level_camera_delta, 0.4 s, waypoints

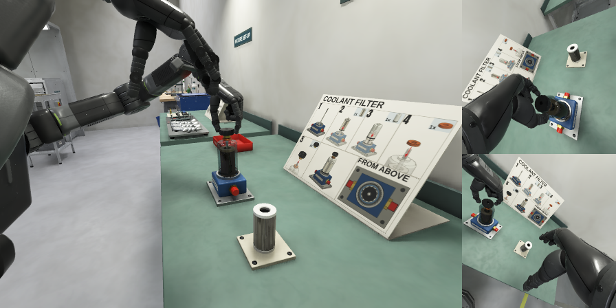R -90 14 370, 0 100 0, 96 0 29, 96, tips 15 -12 123, 21 106 124, 4 106 125, -13 107 122, -28 104 102. L -15 136 630, 0 100 0, -86 0 50, 27, tips 14 -17 125, 15 -76 125, 7 -43 74, -10 -40 66, -21 -39 59. Camera 1183, -1 32 95, 100 3 0

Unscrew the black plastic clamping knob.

R500500499 L500500500500500500480t501487498i501511499m500500497r500500497l500500498
